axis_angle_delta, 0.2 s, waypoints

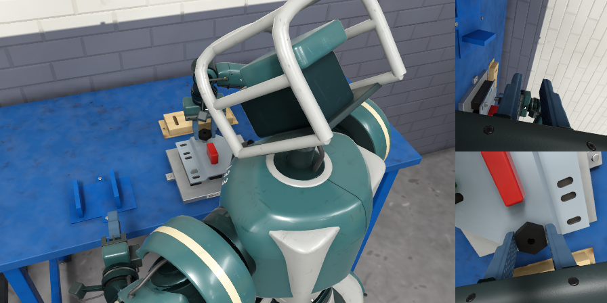R 451 -232 94, -1 0 -100, 60 80 0, 38. L 345 160 163, 83 -55 1, -1 0 100, 24. Base. Camera -186 436 920, 46 -55 -70, -75 -66 3

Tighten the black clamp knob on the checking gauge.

right position: 0.1 0.0 0.0; rotation: -0.02 -0.01 -1.00 28.7; gripper: 0.0
left position: 0.0 0.0 0.0
base: 0.0 0.0 0.0
